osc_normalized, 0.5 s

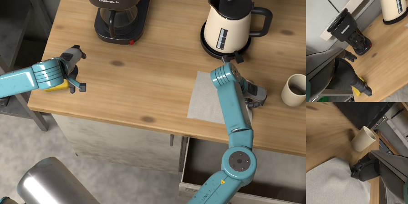R 632 -445 915, 0 -1 -100, 3 -100 1, 0, tips 14 39 125, 24 48 125, 4 49 126. L 558 103 1092, 0 0 -100, -100 0 0, 96, tips 15 12 123, 21 -106 124, 4 -106 125. Camera -5 -269 2344, 37 9 -92, 19 -98 -2

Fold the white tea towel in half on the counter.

[0.004, 0.132, 0.115, -0.497, -0.009, 0.000, 1.00, 0.000, 0.000, 0.000, 0.000, 0.000, 0.000, 0.000, 0.000, 0.000, 0.000, 0.000, 0.000, 0.000, 0.000, 0.000, -1.00, 0.000, 0.000, 0.000, 0.000, 0.000, 0.000, 0.000, 0.000, 0.000]
